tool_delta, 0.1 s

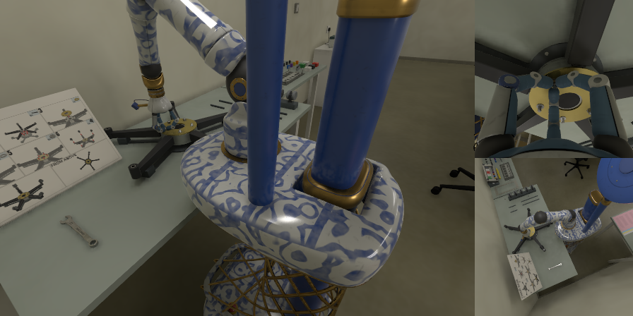R -315 445 872, 0 100 1, 37 -1 93, 7, tips 0 -10 132, 10 6 132, -11 6 132. Base. Camera 1296, -2 56 83, 100 3 0

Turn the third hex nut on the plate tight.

R500500499500500521510t500521480i472484467m528484469 B500500500
